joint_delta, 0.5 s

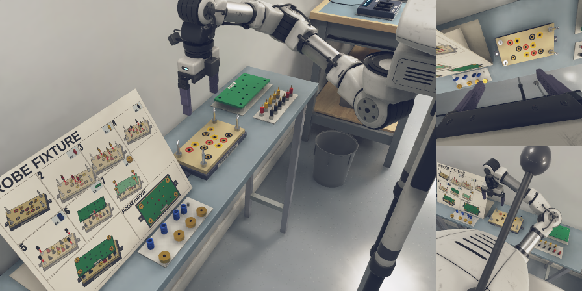R joints 27 104 -66 104 -70 109 -97, 635 203 227, 0 0 -100, 0 -100 0, 110. Torso joints 629. Base. Camera 176 873 710, 41 -67 -61, -86 -51 -1

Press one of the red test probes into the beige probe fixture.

R603500442582496421457450 B500500500
